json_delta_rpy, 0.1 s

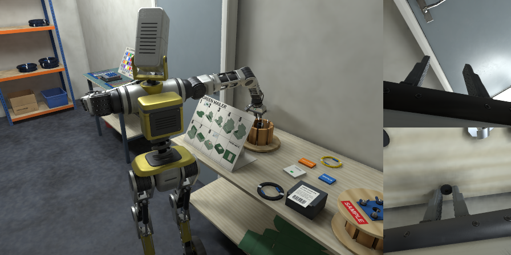R 206 -757 828, 7 -23 -97, 95 30 0, 20. L 406 -205 1170, 50 -87 0, 71 41 57, 62. Base. Camera -1095 320 1620, 81 -37 -46, -42 -91 -2

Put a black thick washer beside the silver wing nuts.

{"right": {"position": {"x": -0.1, "y": 0.0, "z": -2.0}, "rotation": {"roll": 0.1, "pitch": -0.5, "yaw": 0.0}, "grip": 0.00}}
